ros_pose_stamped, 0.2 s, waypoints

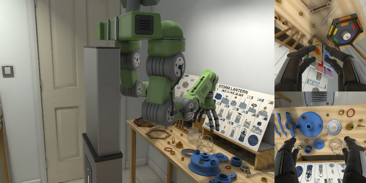R 459 5 1015, 0 0 -100, 0 100 0, 126, tips 18 -74 147, 18 74 147, -18 74 147, -18 -74 147. L 523 578 992, 19 18 -96, -69 73 0, 23, tips 18 20 146, 18 -20 147, -18 -20 147, -18 20 146. Base. Camera -345 -928 1431, 39 90 -20, 92 -39 2
right_pose: {position: {x: 0.4593, y: 0.0055, z: 1.0155}, orientation: {x: 0.000, y: -1.000, z: 0.001, w: 0.000}}
right_gripper: {position: 0.1261}
right_thumb: {thumb_x: 0.0184, thumb_y: -0.0738, thumb_z: 0.1467}
right_index: {index_x: 0.0184, index_y: 0.0736, index_z: 0.1467}
right_middle: {middle_x: -0.0184, middle_y: 0.0736, middle_z: 0.1467}
right_ring: {ring_x: -0.0184, ring_y: -0.0736, ring_z: 0.1467}
left_pose: {position: {x: 0.5234, y: 0.5781, z: 0.9917}, orientation: {x: -0.367, y: 0.921, z: 0.049, w: 0.125}}
left_gripper: {position: 0.0231}
left_thumb: {thumb_x: 0.0184, thumb_y: 0.0196, thumb_z: 0.1463}
left_index: {index_x: 0.0184, index_y: -0.0195, index_z: 0.1466}
left_middle: {middle_x: -0.0184, middle_y: -0.0204, middle_z: 0.1467}
left_ring: {ring_x: -0.0184, ring_y: 0.0203, ring_z: 0.1465}
base: {forward: 0.0000, left: 0.0000, turn_left: 0.000}

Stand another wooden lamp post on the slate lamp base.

right_pose: {position: {x: 0.4594, y: 0.0051, z: 1.0155}, orientation: {x: 0.000, y: -1.000, z: 0.000, w: 0.000}}
left_pose: {position: {x: 0.5533, y: 0.5301, z: 0.9908}, orientation: {x: -0.335, y: 0.933, z: 0.042, w: 0.125}}
left_gripper: {position: 0.0234}
left_thumb: {thumb_x: 0.0184, thumb_y: 0.0193, thumb_z: 0.1464}
left_index: {index_x: 0.0184, index_y: -0.0197, index_z: 0.1466}
left_middle: {middle_x: -0.0184, middle_y: -0.0211, middle_z: 0.1469}
left_ring: {ring_x: -0.0184, ring_y: 0.0209, ring_z: 0.1466}
